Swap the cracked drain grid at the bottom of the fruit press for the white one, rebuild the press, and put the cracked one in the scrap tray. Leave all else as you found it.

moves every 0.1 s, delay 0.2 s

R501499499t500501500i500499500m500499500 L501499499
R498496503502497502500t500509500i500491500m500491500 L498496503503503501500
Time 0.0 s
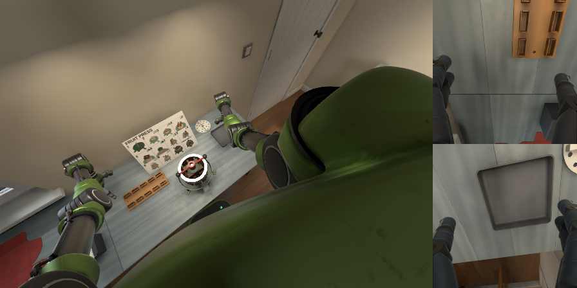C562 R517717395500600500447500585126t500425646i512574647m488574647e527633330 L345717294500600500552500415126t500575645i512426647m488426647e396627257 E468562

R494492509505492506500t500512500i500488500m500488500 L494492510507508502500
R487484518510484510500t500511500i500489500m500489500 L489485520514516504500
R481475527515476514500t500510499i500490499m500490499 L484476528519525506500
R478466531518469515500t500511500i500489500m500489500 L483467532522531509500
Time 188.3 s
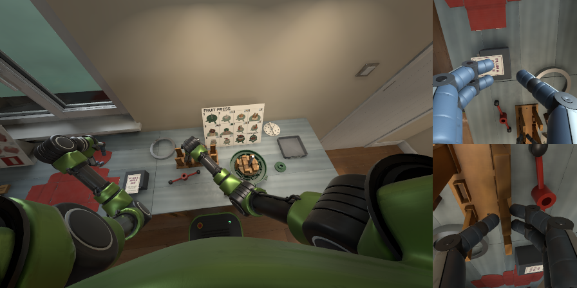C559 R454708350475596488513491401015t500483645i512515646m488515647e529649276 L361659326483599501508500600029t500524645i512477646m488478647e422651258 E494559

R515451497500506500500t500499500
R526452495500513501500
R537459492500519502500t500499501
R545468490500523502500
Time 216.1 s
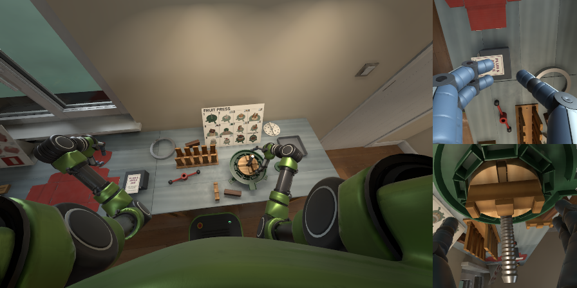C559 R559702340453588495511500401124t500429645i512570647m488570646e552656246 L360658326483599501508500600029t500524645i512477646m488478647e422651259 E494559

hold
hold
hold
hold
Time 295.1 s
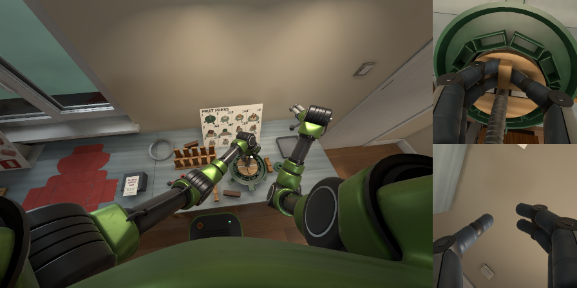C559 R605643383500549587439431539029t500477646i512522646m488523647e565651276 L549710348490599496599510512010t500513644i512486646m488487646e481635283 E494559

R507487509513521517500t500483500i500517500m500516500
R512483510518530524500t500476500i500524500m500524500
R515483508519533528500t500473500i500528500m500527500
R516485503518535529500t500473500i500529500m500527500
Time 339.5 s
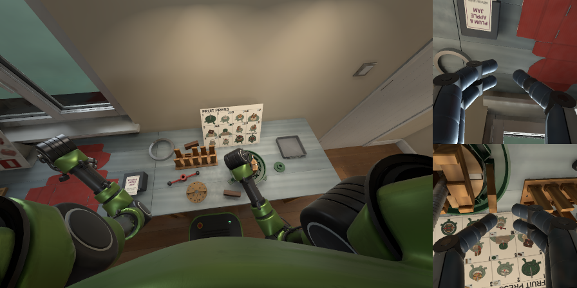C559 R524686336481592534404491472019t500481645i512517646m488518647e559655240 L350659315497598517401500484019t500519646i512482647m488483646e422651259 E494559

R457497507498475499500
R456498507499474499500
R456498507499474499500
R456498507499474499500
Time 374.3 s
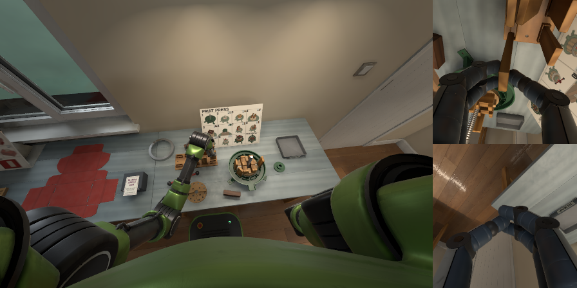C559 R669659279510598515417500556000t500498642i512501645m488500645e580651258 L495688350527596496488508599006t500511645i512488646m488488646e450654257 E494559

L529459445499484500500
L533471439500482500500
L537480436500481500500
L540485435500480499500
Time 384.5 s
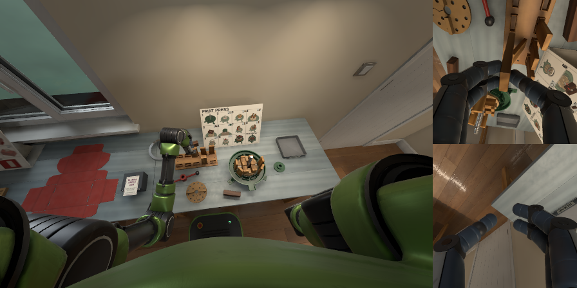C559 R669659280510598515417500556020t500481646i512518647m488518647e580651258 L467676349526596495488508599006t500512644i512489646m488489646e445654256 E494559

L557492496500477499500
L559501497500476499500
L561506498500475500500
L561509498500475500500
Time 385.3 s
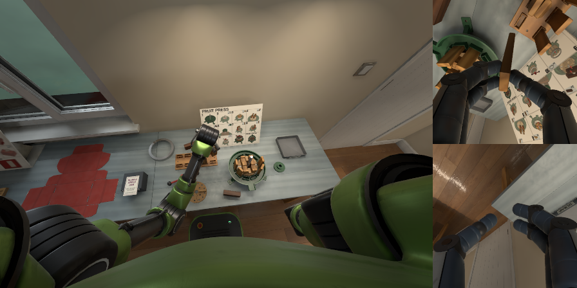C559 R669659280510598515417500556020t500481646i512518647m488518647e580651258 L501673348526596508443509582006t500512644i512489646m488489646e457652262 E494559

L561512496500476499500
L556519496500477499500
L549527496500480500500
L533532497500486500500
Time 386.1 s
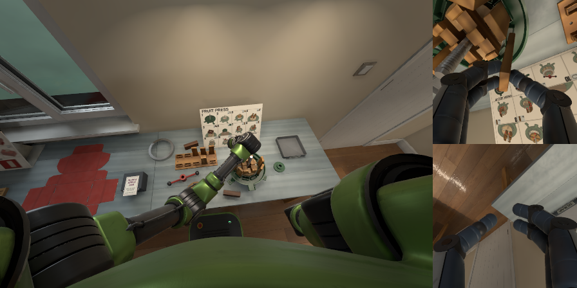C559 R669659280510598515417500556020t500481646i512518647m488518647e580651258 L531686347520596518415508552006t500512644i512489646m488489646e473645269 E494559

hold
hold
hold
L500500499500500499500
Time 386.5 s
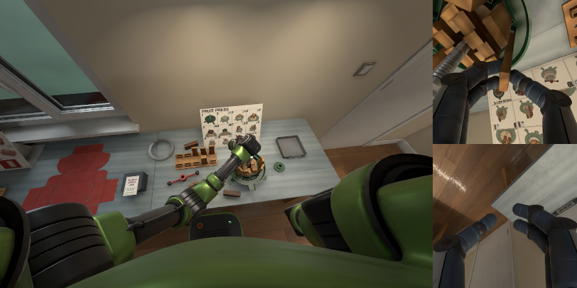C559 R669659280510598515417500556020t500481646i512518647m488518647e580651258 L531689347520596518414508551006t500512644i512489646m488489646e473646269 E494559

L500501499500499498500
L499503500500499497500
L499505500
L499506500
L500506499
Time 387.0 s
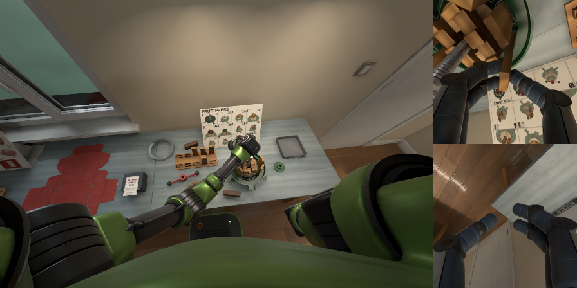C559 R669659280510598515417500556020t500481646i512518647m488518647e580651258 L532690347522596518414510551006t500512644i512489646m488489646e473646268 E494559

L499506499t500482491
L499506499
L499507498
L499507498
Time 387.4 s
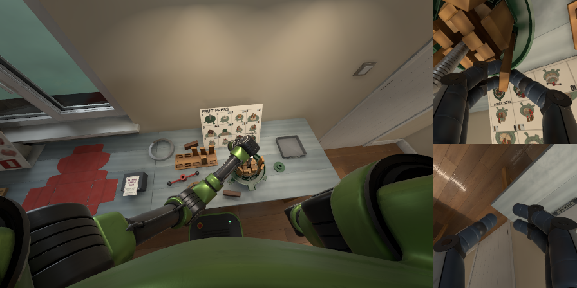C559 R669659280510598515417500556020t500481646i512518647m488518647e580651258 L532692347522596518414511550006t500512644i512489646m488489646e473646268 E494559

L499507498
L499506499
L499506499
L499506499
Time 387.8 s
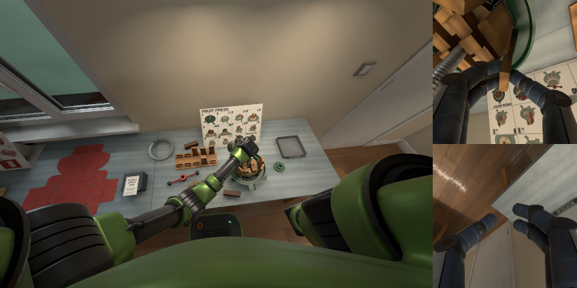C559 R669659280510598515417500556020t500481646i512518647m488518647e580651258 L532694347522596518414511550006t500512644i512489646m488489646e472646268 E494559

L499505499
hold
hold
hold
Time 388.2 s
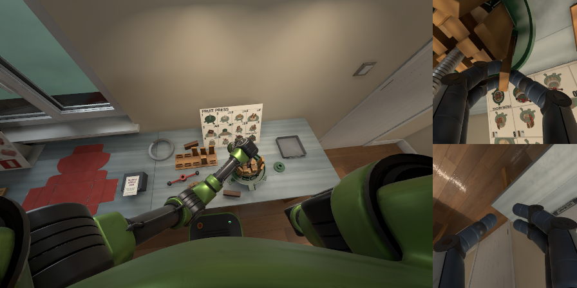C559 R669659280510598515417500556020t500481646i512518647m488518647e580651258 L532696347522596518414511550006t500512644i512489646m488489646e472646268 E494559

hold
R488501507501499499500t500492500i500508500m500508500 Lt500491497i500509497m500508497
R476502516503498498500t500483500i500516500m500516500 L499498499t500500499i500501500m500501500
R461505527505496497500 Lt500502500i500499500m500499500
R450506534506495496500 L499498499t500502500i500497500m500497500
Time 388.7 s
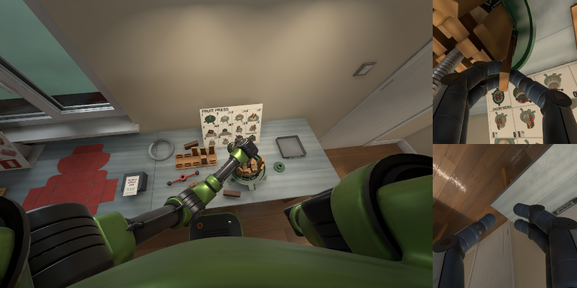C559 R666660281510598516417500555033t500475646i512524647m488524647e577652258 L532696347522596518414510550007t500513645i512489647m488488646e472646268 E494559

R444507539507494496500 L499498499t500503500i500496500m500496500
R441507541507493496500m500502500 L499495499
R441507542508493497500 L499485498i500496500m500497500
R440507543508493497500 L498473497
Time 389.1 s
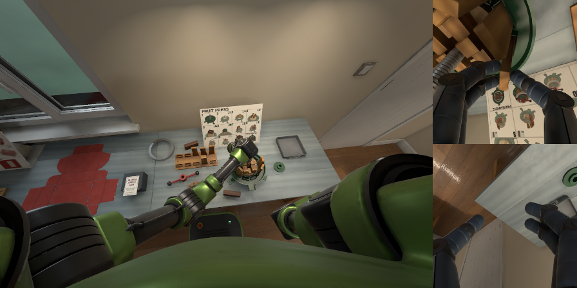C559 R651662293514596522414501551053t500464646i512534647m488534647e564655255 L532696347522596518414511550014t500516645i512485647m488485647e473646268 E494559

R439506544508493497500 L492460497500499500500t500501501m500498500
R438506544508493497500 L482452496500498500500t500501501
R437507543508493497500 L464453493500496501500t500501501
R436508542509493497500 L448459490499495501500t500501500
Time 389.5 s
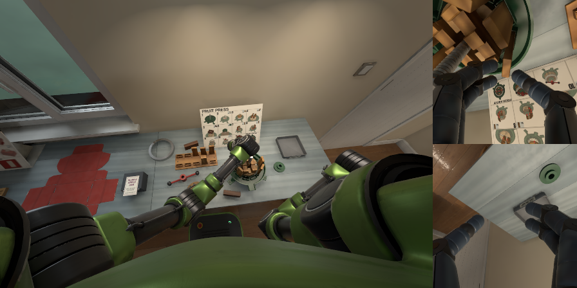C559 R633664308516594531410500544053t500464646i512534647m488534647e552656249 L530686347522596518414510550018t500518645i512483647m488483647e472646268 E494559

R434509540509493497500 L435469487499493502500
R433509536509493497500 L429477486499492502500
R431509533509493497500 L426484484500492502500
R430509531509493497500 L425488484500492502500
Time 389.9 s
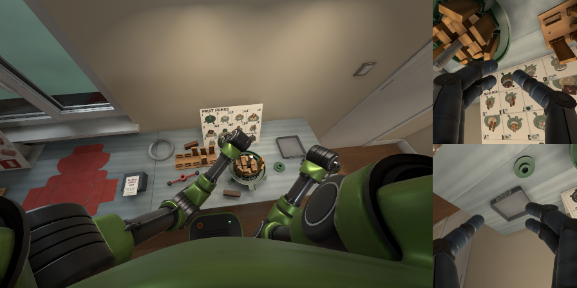C559 R613667321517590540407501538053t500464646i512534647m488534647e547655240 L513675344520596519411510544019t500519645i512482647m488482647e465650264 E494559

R429508530509493498500 L425491484499492502500
R428508528509493498500 L424491484499492502500
R428508525509493498500 L424491484499492502500
R427509522509493498500 L425491484499492502500
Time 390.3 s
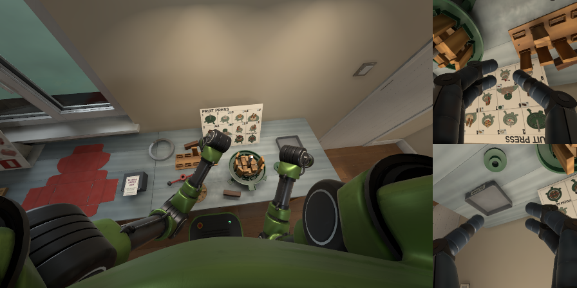C559 R592669332517586549405501531053t500464646i512534647m488534647e549654231 L490671340517596520407509536019t500519645i512482647m488482647e455653257 E494559

R427509519509492499500 L425491485499491502500
R427511517509492499500 L425491486499491502500
R426510514509493499500 L425490486500491502500
R424510512508493499500 L425489486500492503500
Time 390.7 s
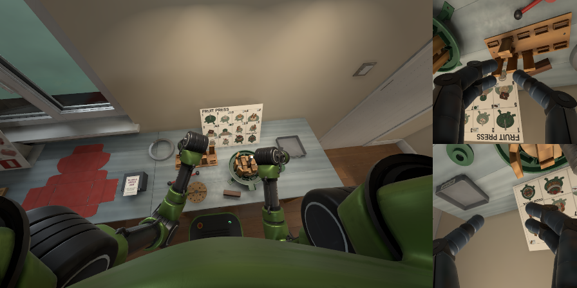C559 R569672339515580558403501524053t500464646i512534647m488534647e556654229 L466669335514597520404508528019t500519645i512482647m488482647e447655249 E494559

R423508510508493499500 L425489486499492503500
R424508508508493499500 L425489486499492503500
R425508506509493499500 L425490486499492502500
R425509503509493500500 L425491485499491502500
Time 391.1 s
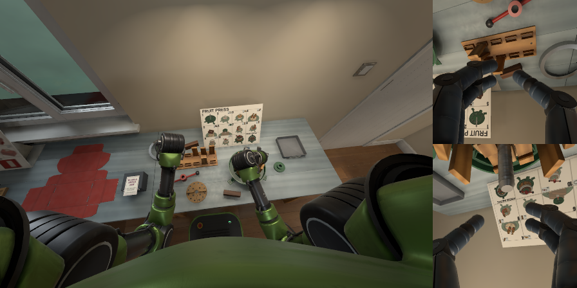C559 R546675343512574566402501517053t500464646i512534647m488534647e561654235 L443665332510597521402506519019t500519645i512482647m488482647e444656244 E494559

R426510500508493500500 L425491484499491502500
R426512497508493500500 L425491484499491503500
R426514496508493500500 L425490484499492503500
R425516495508493500500 L425490484499492503500
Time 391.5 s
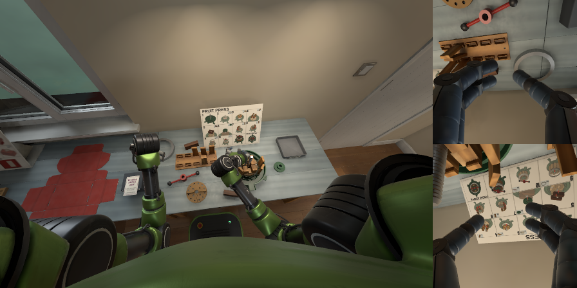C559 R523678344508568573401501510053t500464646i512534647m488534647e559655243 L420663327507598520401505510019t500519645i512482647m488482647e443656243 E494559

R426521496508493500500 L426489484499492502500
R428526497507493500500 L426490484499492502500
R433534498507493500500 L426490485499492502500
R439541499506494501500 L426491485499492502500
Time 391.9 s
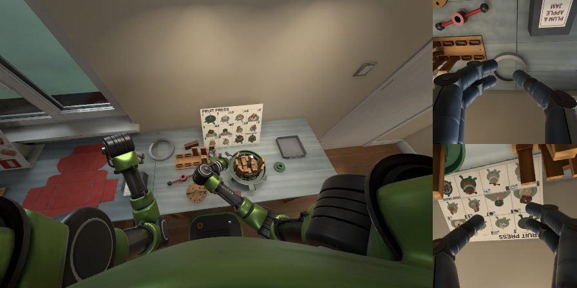C559 R500684343504561579400501504053t500464646i512534647m488534647e552656251 L397660323504598520400504502019t500519645i512482647m488482647e440655247 E494559

R450551498505495501500 L425491486499491502500
R461558497504496501500 L425491486499491503500
R476556496 L426491486499491503500
R488548497 L429494486499492502500
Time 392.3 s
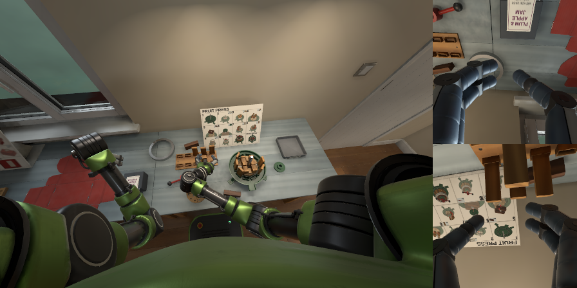C559 R483698343499555583400501499053t500464646i512534647m488534647e541655256 L374657319501598519400502493019t500519645i512482647m488482647e432654254 E494559

R496532498 L441501487499493502500
L456507490
L474508493
hold
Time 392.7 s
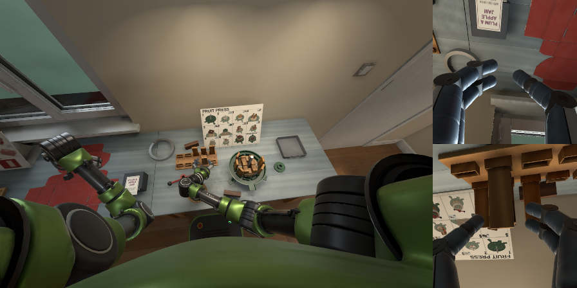C559 R480711343498554584400501497053t500464646i512534647m488534647e537654258 L354657315498598518401501485019t500519645i512482647m488482647e424651259 E494559

L496502498500499501500
hold
hold
hold
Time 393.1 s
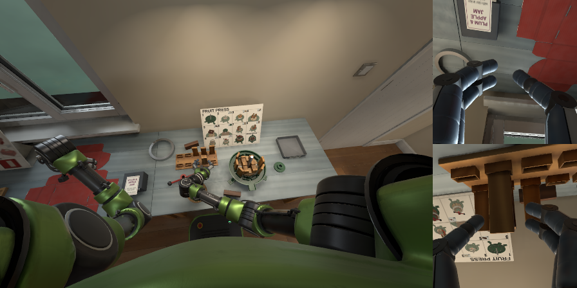C559 R480711343498555584400501497053t500464646i512534647m488534647e536654258 L350659314497598518401500484019t500519645i512482647m488482647e422651259 E494559

hold
hold
R502499499 L502498499
R503499499 L503498499
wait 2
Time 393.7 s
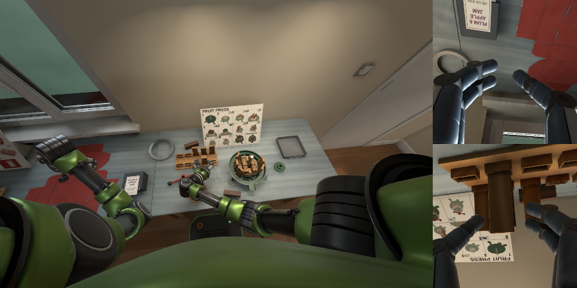C559 R480711343498555584400501497053t500464646i512534647m488534647e537654258 L350659314497598517401500484019t500519645i512482647m488482647e422651259 E494559

hold
hold
R501502505
R501505511
R500507515
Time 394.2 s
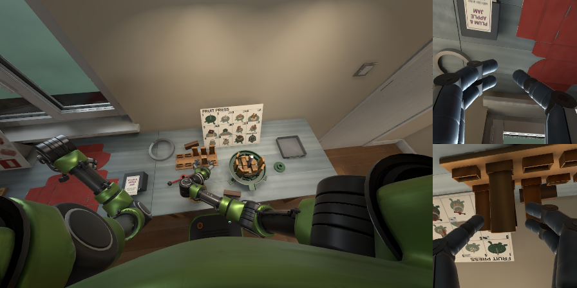C559 R480711343498555584400501497053t500464646i512534647m488534647e537654258 L350659314497598517401500484019t500519645i512482647m488482647e423651259 E494559

R500508515
R500508514500500501500
R500508513
R501507513
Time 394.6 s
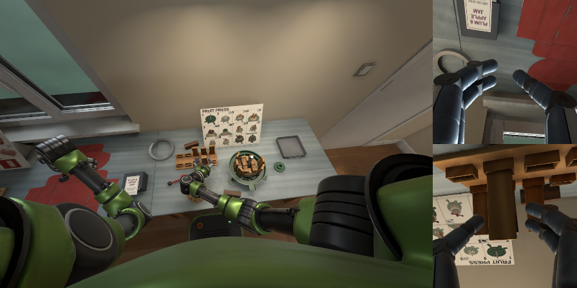C559 R480714348498555584400500497053t500464646i512534647m488534647e534653261 L350659314497598517401500484019t500519645i512482647m488482647e423651258 E494559

R501508514
R501508514
R500507513
R501505509
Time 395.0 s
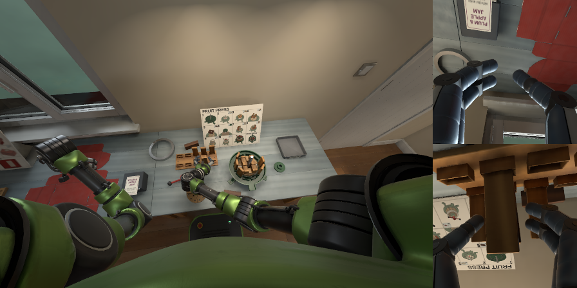C559 R480716352497555584400500497053t500464646i512534647m488534647e531652263 L350659314497598517401500484019t500519645i512482647m488482647e423651259 E494559

hold
hold
hold
hold
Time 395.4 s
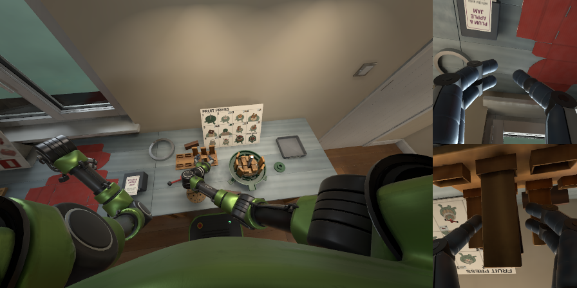C559 R480718355497555584400500497053t500464646i512534647m488534647e530651265 L350659314497598517401500484019t500519645i512482647m488482647e423651258 E494559

R500500499t500505500i500495500m500495500
R500501499
Rt500505500i500495500m500495500
Rt500505500i500495500m500494500
R501500499t500505500i500495500m500494500
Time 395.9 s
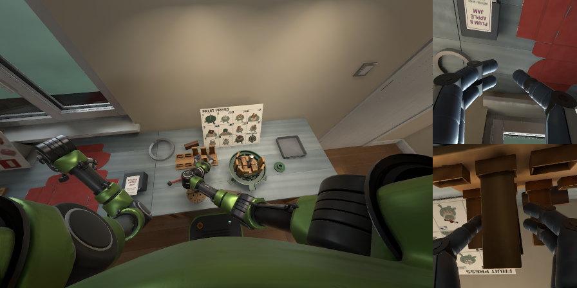C559 R480718355497555584400500497045t500469646i512530647m488530647e530651265 L350659314497598517401500484019t500519645i512482647m488482647e423651258 E494559

Rt500505500i500495500m500494500
Rt500505500i500495500m500494500
Rt500505500i500495500m500494500
Rt500501500i500495500m500499500
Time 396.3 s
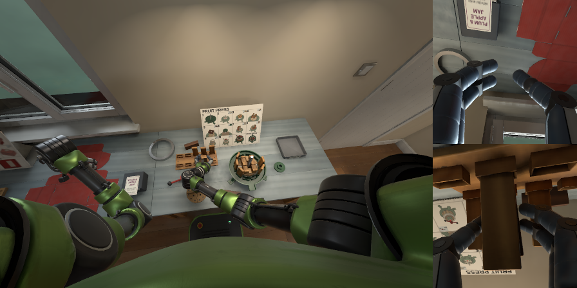C559 R480718355497555584400500497034t500474646i512525647m488524647e529651265 L350659314497598517401500484019t500519645i512482647m488482647e423651258 E494559

Rt500503499i500498499m500497499
Rt500509497i500495498m500493497
Rt500515495i500491497m500489496
R501498499t500516495i500489497m500488496
R501496499
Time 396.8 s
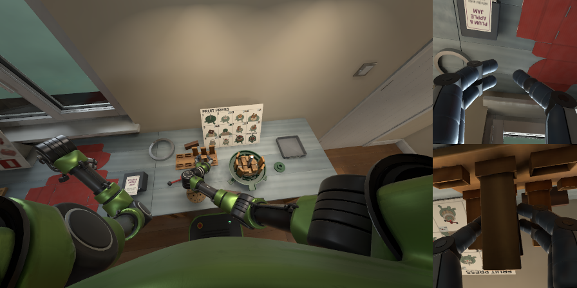C559 R480718355497555584400500497031t500475645i512523646m488523647e529651265 L350659314497598517401500484019t500519645i512482647m488482647e423651258 E494559

R500492499
R500488499
R500483499
R500482498
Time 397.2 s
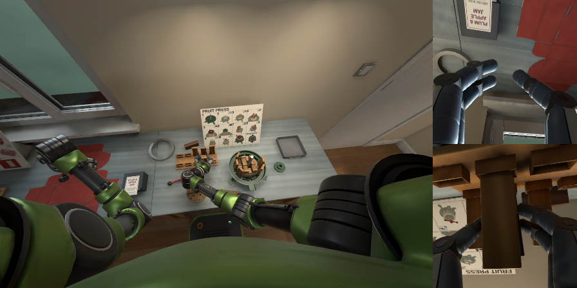C559 R480717355497555584400500497030t500476645i512523646m488523647e530652264 L350659314497598517401500484019t500519645i512482647m488482647e423651258 E494559

R501486498
R501491499
R501496499t500513496i500487496m500491498
hold
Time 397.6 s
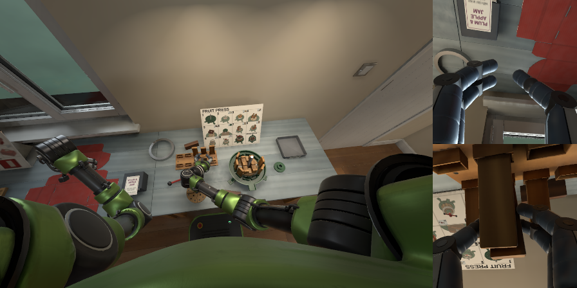C559 R479713354497555584400500497028t500477645i512523647m488520646e532652263 L350659314497598517401500484019t500519645i512482647m488482647e423651258 E494559

hold
R501497499496499499500
R501494499491498499500
R502491500484498499500
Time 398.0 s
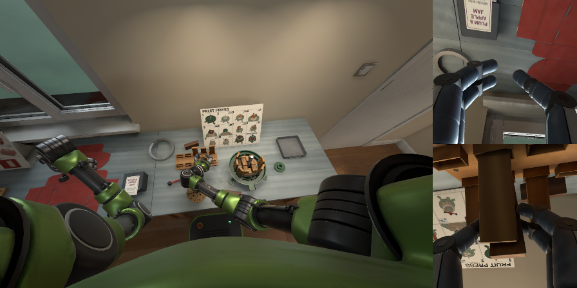C559 R479712354497555584400500497028t500477645i512524647m488519646e532652263 L350659314497598517401500484019t500519645i512482647m488482647e423651258 E494559

R501488501480497499500m500494498
R501487502477497499500
R501486502475496499500i500485495m500497499
R501486502475496499500t500507497i500488496m500501500
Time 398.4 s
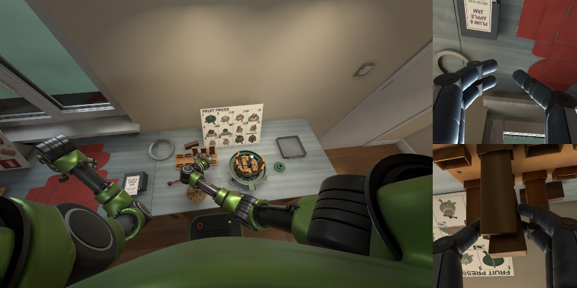C559 R479710355496568573400500495026t500478645i512524647m488516646e533652264 L350659314497598517401500484019t500519645i512482647m488482647e423651259 E494559

R500487501475496498500
R495489500479497498500t500507498
R487491498483498499500
R478494496
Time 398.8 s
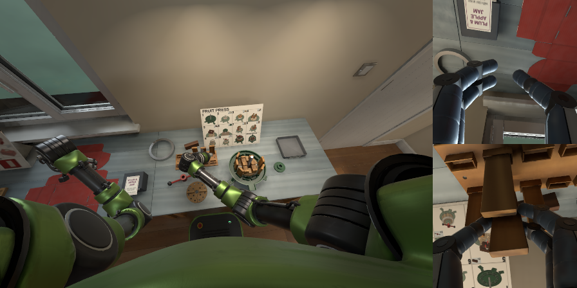C559 R479707355495585553400500490026t500478644i512524647m488517645e530651269 L350659314497598517401500484019t500519645i512482647m488482647e423651258 E494559

R470496494
R465498492498499500500
R463500490
R463502488
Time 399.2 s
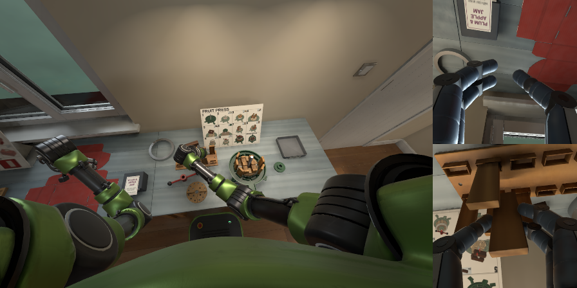C559 R472705354495590543401499489026t500478644i512524647m488517645e523647273 L350659314497598517401500484019t500519645i512482647m488482647e423651258 E494559

R463503486
R464505485
R467507484
R475511487
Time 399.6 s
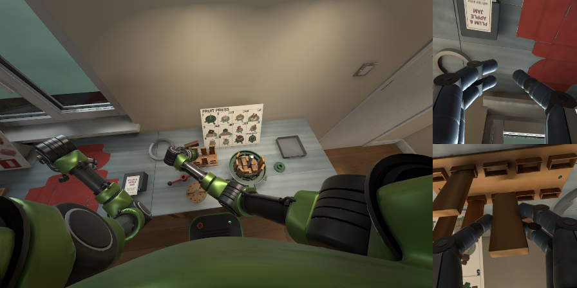C559 R460706350495591542401500489026t500478644i512524647m488517645e515643276 L351659314497598517401500484019t500519645i512482647m488482647e423651258 E494559

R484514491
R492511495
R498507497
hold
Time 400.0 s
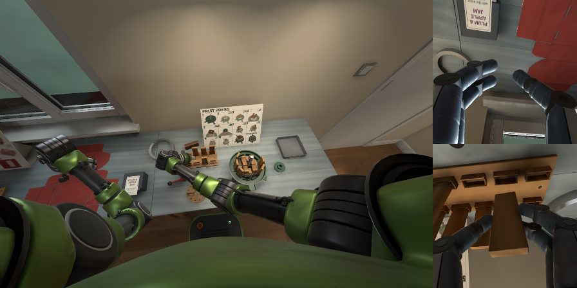C559 R453710347495591542401500489026t500478644i512524647m488517645e510640277 L351659314497598517401500484019t500519645i512482647m488482647e423651258 E494559

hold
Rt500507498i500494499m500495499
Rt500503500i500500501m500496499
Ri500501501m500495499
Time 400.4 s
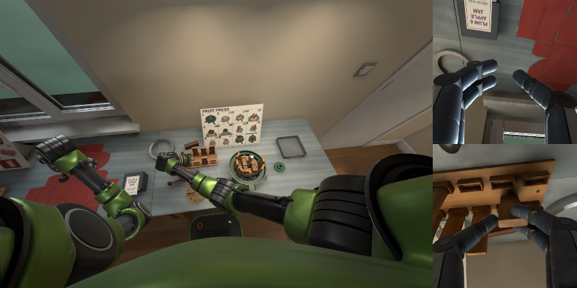C559 R452711346495591542401499489014t500484643i512513643m488517645e509640277 L351659314497598517401500484019t500519645i512482647m488482647e423651258 E494559

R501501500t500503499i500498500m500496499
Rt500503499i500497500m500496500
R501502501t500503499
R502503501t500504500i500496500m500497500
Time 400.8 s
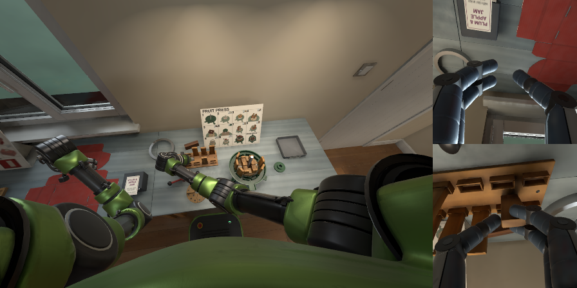C559 R452711347494591542401499488008t500488642i512514644m488511644e509640277 L351659314497598517401500484019t500519645i512482647m488482647e423651258 E494559

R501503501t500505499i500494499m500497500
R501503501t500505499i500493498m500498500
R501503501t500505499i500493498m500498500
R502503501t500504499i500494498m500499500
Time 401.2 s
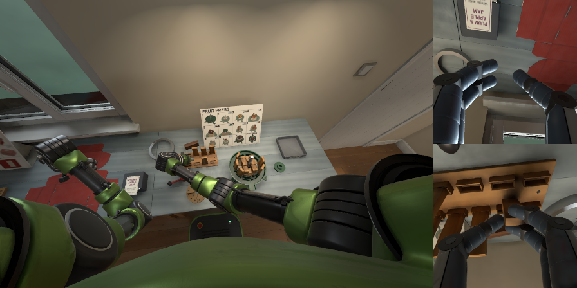C559 R452712347494591542401499488000t500492642i512511645m488505643e509639277 L351659314497598517401500484019t500519645i512482647m488482647e423651258 E494559

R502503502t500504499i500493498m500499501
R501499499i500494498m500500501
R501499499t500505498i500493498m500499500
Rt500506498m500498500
